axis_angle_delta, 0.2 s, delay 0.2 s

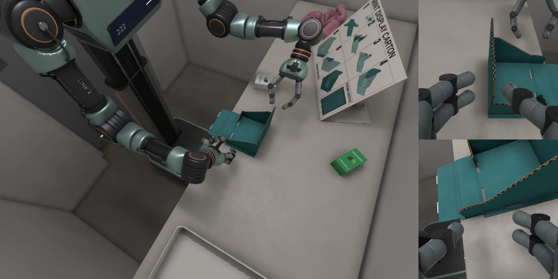R 454 -127 74, -2 67 -74, 97 -16 -17, 54, tips 0 -36 146, 12 35 146, -12 35 147. L 578 79 170, -2 -76 -64, -100 3 0, 29, tips 0 23 146, 12 -23 147, -12 -23 147. Base. Camera 633 -402 796, -29 35 -89, 87 48 -10

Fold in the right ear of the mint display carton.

right position: -0.2 -0.6 0.0; rotation: 0.01 0.15 0.99 0.8; gripper: 5.4; thumb: 0.0 0.0 0.0; index: 0.0 0.0 0.0; middle: 0.0 0.0 0.0
left position: -0.7 -3.3 -2.8; rotation: -0.02 0.09 1.00 1.8; gripper: 1.6; thumb: 0.0 -0.9 -0.3; index: 0.0 0.8 -0.2; middle: 0.0 0.7 -0.2
base: 0.0 0.0 0.0
